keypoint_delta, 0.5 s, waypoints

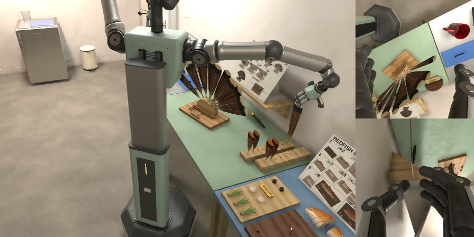R 705 779 1394, -23 81 54, -93 -2 -37, 15, tips 0 -17 145, 23 16 146, 0 15 147, -23 16 147. L -160 557 1944, 0 100 0, 15 0 99, 126, tips 0 76 145, 23 -74 147, 0 -74 147, -23 -74 147. Base. Camera 1120, 1 54 84, 100 -1 0

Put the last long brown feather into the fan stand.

R501532501495499497504499501t500500500i500500500m500500500r500501500 L500500500 B500500500
